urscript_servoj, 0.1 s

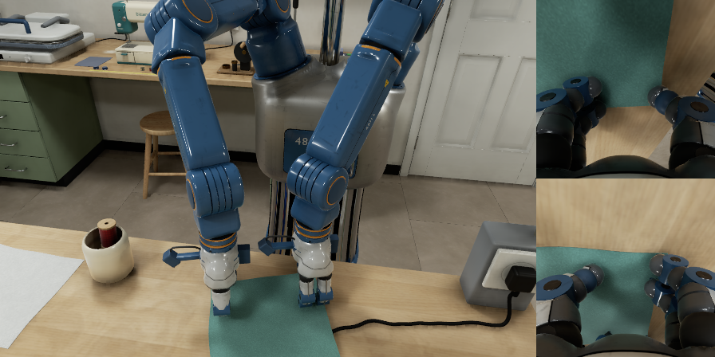R joints 15 77 22 66 -58 51 -162, 582 -150 23, 1 0 -100, -97 -25 -1, 43, tips 0 -34 116, 16 32 117, -15 32 117. L joints -15 78 -4 72 -26 37 53, 534 -3 23, 0 0 -100, -95 -30 0, 44, tips 0 34 116, 15 -33 117, -15 -33 117. Torso joints 331. Camera 1030 -7 569, -82 -12 -55, -15 99 1
servoj([0.2653, 1.3414, 0.3818, 1.1559, -1.0091, 0.8837, -2.8216]) # right
rq_move(158) # right
set_thumb([0.000, -0.034, 0.116]) # right
set_index([0.016, 0.032, 0.117]) # right
set_middle([-0.015, 0.032, 0.117]) # right
servoj([-0.2652, 1.3634, -0.0773, 1.2646, -0.4496, 0.6493, 0.9291]) # left
rq_move(157) # left
set_thumb([0.000, 0.034, 0.116]) # left
set_index([0.015, -0.033, 0.117]) # left
set_middle([-0.015, -0.033, 0.117]) # left
set_torso([0.331])

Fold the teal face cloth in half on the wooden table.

servoj([0.2650, 1.3518, 0.3803, 1.1434, -1.0079, 0.8888, -2.8269]) # right
rq_move(180) # right
set_thumb([0.000, -0.029, 0.116]) # right
set_index([0.016, 0.028, 0.117]) # right
set_middle([-0.015, 0.027, 0.117]) # right
servoj([-0.2588, 1.3753, -0.0720, 1.2458, -0.4466, 0.6647, 0.9212]) # left
rq_move(178) # left
set_thumb([0.000, 0.030, 0.116]) # left
set_index([0.015, -0.028, 0.117]) # left
set_middle([-0.015, -0.028, 0.117]) # left
